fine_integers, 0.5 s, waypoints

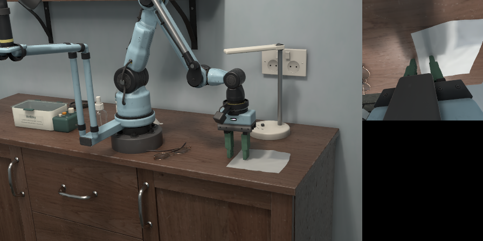R 329 11 834, 2 0 -100, 100 9 2, 35. Camera 857 -1199 1376, -48 82 -31, 87 48 -6
32933,1120,83418,21160,23046,233,3453

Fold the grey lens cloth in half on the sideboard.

33024,1183,83301,21166,23041,229,2845
